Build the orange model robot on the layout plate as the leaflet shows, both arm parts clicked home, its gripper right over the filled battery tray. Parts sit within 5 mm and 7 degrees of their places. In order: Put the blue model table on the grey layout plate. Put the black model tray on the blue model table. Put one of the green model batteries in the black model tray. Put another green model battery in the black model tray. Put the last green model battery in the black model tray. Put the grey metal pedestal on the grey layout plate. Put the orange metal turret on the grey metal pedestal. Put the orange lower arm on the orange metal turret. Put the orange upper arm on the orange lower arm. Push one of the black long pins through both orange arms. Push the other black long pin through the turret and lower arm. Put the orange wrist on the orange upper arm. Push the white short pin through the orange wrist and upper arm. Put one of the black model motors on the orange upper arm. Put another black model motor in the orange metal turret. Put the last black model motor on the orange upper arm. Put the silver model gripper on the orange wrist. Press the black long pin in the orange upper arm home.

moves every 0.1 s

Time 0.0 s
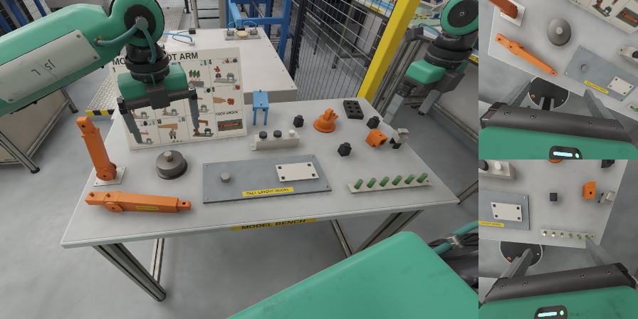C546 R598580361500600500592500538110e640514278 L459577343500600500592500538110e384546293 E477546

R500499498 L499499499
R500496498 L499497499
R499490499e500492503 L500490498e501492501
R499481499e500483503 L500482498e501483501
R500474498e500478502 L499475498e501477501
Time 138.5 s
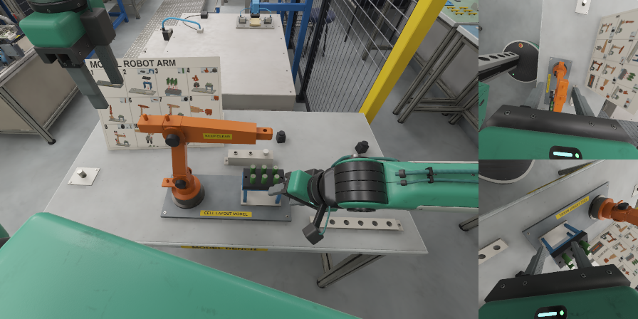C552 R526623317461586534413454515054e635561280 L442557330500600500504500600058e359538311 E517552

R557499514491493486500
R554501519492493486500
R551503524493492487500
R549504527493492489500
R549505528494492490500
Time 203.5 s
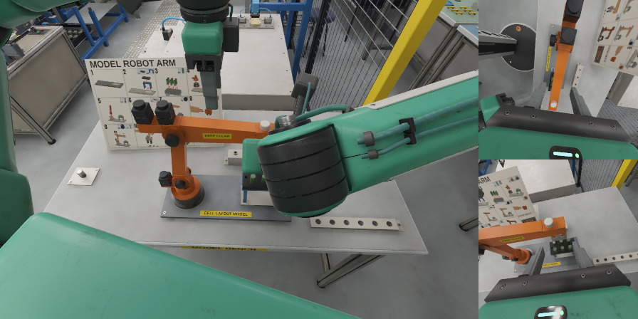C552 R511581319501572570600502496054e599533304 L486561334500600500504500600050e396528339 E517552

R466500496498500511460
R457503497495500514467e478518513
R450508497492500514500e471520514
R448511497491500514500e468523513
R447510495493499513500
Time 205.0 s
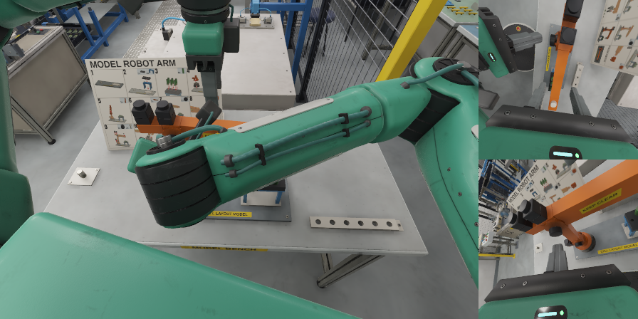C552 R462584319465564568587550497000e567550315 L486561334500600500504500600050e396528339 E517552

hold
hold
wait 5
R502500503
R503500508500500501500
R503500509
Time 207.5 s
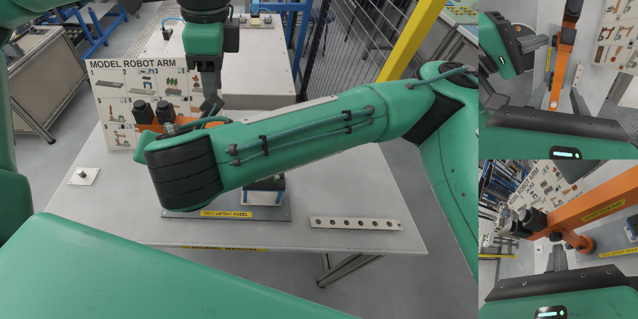C552 R463584322465564568586550498000e569551315 L486561334500600500504500600050e397528339 E517552

R503493480
R506489477
R508486477
R506489483
R503494491
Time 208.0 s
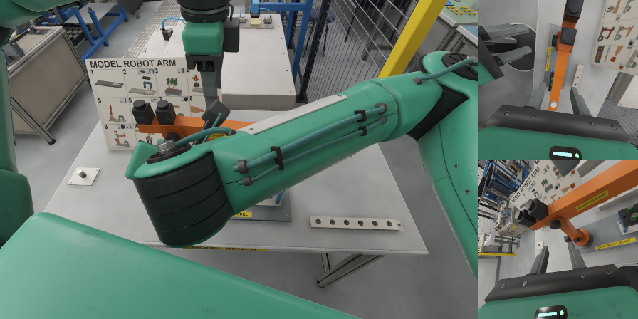C552 R465579312464564568586550498040e567548315 L486561334500600500504500600050e397528340 E517552

L501499499
hold
hold
hold
hold
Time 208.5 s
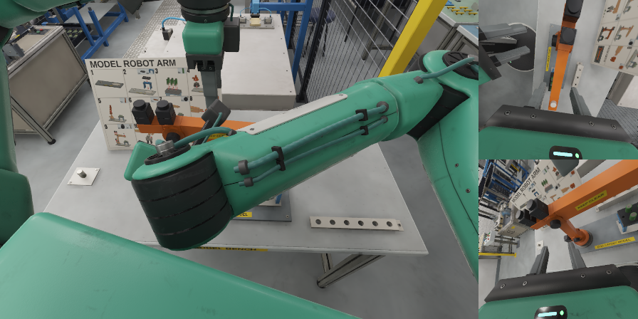C552 R465579312465564568586550497040e567548315 L486561334500600500504500600050e397528339 E517552

hold
hold
hold
hold
hold
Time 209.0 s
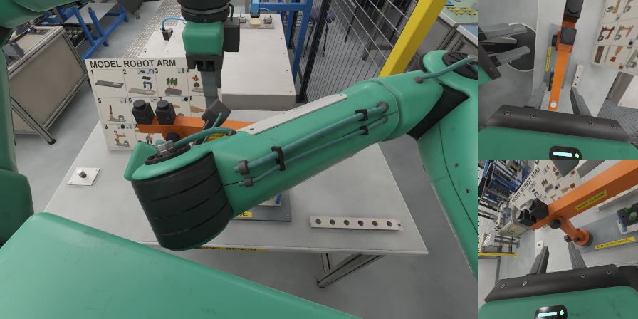C552 R465579312465564568586550497040e567548315 L486561334500600500504500600050e397528339 E517552

done
